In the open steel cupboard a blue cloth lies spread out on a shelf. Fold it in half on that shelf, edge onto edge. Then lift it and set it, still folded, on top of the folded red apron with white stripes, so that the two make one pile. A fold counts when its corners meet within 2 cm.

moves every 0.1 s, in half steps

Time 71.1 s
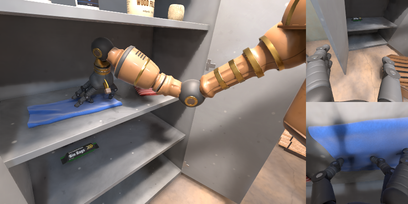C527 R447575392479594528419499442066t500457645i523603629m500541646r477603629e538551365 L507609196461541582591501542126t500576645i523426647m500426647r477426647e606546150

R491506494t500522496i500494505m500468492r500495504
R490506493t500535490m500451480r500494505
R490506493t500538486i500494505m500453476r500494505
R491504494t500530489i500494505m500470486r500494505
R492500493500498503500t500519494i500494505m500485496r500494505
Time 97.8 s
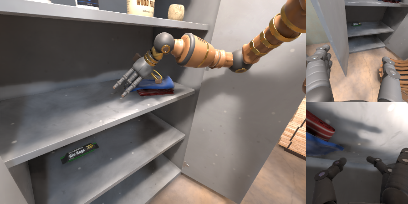C527 R478560405443578525467506406049t500465645i523602630m500531646r477599632e595526405 L507588196461542582591501542126t500576645i523426647m500426647r477426647e606524149

R489518568502506493500t500511500i500501499m500496501
R491516567500504493500t500512500m500492500
R492516569500502493500t500512500m500489500
R491518567497500492500t500509498i500501499m500484496r500502498 L498500501
R491520562494498495500t500503500i500502498m500498500r500503497
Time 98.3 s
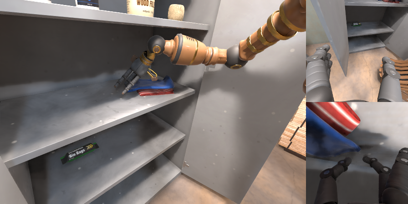C527 R475564421448581527466509407028t500477645i523601631m500522647r477599632e590523407 L507588196461542582591501542126t500576645i523426647m500426647r477426647e606524150

R493520550492496496500t500505498m500494498
R493522538492496496500t500516495i500500499m500480492r500501499
R495524526492496496500t500504499i500502498m500494499r500504497
R497528512492496496500t500511496i500500499m500485494r500501499 L500500500
R497528502493496498500t500493503i500504496m500512505r500504496 L500500500
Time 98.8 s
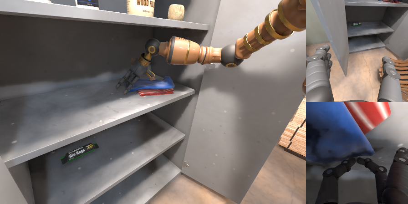C527 R473572432452586518469502405001t500488642i523598634m500506642r477600632e586522407 L507588196461542582591501542126t500576645i523426647m500426647r477426647e606524150

R500522500494496499500i500506494r500503497
R499514498496496498500t500492503i500508493m500513505
R496508491
R491504484t500496501i500504496m500505501
R488504481t500496501i500501499m500505502
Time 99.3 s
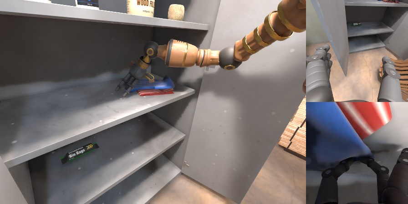C527 R472575431452587514472500404015t500482644i523603629m500515645r477602629e584525405 L507588196461541582591501542126t500576645i523426647m500426647r477426647e606524150

R487504480m500506502
R486504478t500497501m500506502
R487504480t500497501m500507502
R487504480
R486504478m500508502
